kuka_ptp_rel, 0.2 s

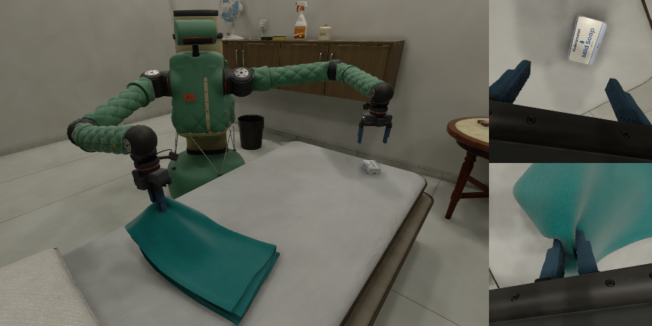R joints 78 22 -69 74 75 -94 83, 948 -37 142, 8 11 -99, 55 82 14, 16. L joints 58 100 -61 100 94 -86 -4, 534 811 162, 0 0 -100, 9 100 0, 100. Torso joints 172. Camera 1639 200 614, -90 3 -44, 4 100 -2

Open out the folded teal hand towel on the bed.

R: PTP_REL {A1 0.53, A2 -0.04, A3 0.39, A4 0.06, A5 0.28, A6 -0.73, A7 0.09}
R: GRIP(8.6)
